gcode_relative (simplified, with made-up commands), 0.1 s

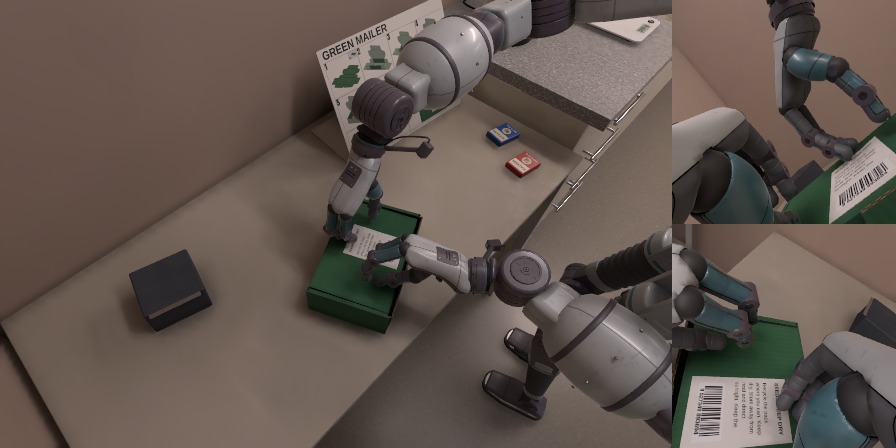R 551 356 905, -10 -18 -98, 20 96 -20, 46, tips 22 25 153, 30 91 155, 6 91 154. L 456 439 905, 59 42 -69, -68 -20 -71, 15, tips 21 -42 153, 30 -77 154, 6 -77 155. Base. Camera 284 819 1628, 34 -48 -81, -81 -59 0

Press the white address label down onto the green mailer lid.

T1 G91 G1 X0.3 Y-0.4 Z0.0 A0.0 B0.0 C0.0 S50.8
T1 M100 (middle) -0.9 -0.1 -0.4
T2 G91 G1 X0.0 Y0.0 Z0.0 A0.0 B0.0 C0.0 S26.9
T2 M100 (thumb) 0.1 2.4 0.1
